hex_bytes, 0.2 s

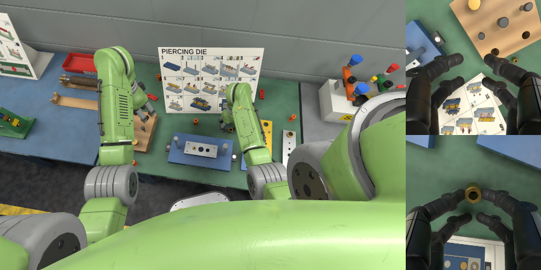R 126 803 383, 0 100 0, -98 0 -20, 18, tips 18 -16 146, 18 17 147, -18 11 145, -18 -10 144. L -230 635 359, 0 100 0, -74 0 67, 26, tips 19 21 147, 18 -21 146, -18 -20 146, -18 21 147. Base. Head -13 67. Camera 825, 0 92 39, 100 0 0

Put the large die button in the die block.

80B80F7CA800800800F9F800800800800800800800800800800800800800800800800800800CBD800800800800800800800800800800800800800800800800800
